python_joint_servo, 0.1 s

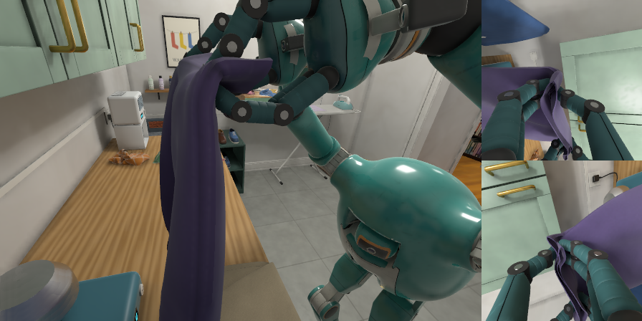R joints 158 40 -72 67 49 -90 -107, 638 -38 1416, 97 -17 -20, -16 23 -96, 0, tips 0 -11 146, 12 3 146, -12 3 146. L joints 152 54 -65 72 -118 72 34, 663 81 1425, 96 -17 -20, 16 -23 96, 0, tips 0 -6 141, 12 -22 146, -12 -21 145. Torso joints 371. Base. Camera 728 252 1433, -42 -79 -44, -89 45 3
right.servo_j([2.764, 0.691, -1.256, 1.166, 0.862, -1.579, -1.871])
right.gripper.move(0.000)
right.move_thumb(0.000, -0.011, 0.146)
right.move_index(0.012, 0.003, 0.146)
right.move_middle(-0.012, 0.003, 0.146)
left.servo_j([2.652, 0.944, -1.135, 1.262, -2.063, 1.259, 0.592])
left.gripper.move(0.000)
left.move_thumb(0.000, -0.006, 0.141)
left.move_index(0.012, -0.022, 0.146)
left.move_middle(-0.012, -0.021, 0.145)
torso.move(0.371)
base.move(0.000, 0.000, 0.000)

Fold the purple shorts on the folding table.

right.servo_j([2.764, 0.691, -1.256, 1.168, 0.861, -1.579, -1.869])
right.move_thumb(0.000, 0.017, 0.129)
right.move_index(0.012, -0.019, 0.134)
right.move_middle(-0.012, -0.017, 0.134)
left.servo_j([2.651, 0.945, -1.134, 1.264, -2.063, 1.259, 0.592])
left.move_thumb(0.000, -0.024, 0.128)
left.move_index(0.012, -0.002, 0.139)
left.move_middle(-0.012, -0.004, 0.139)
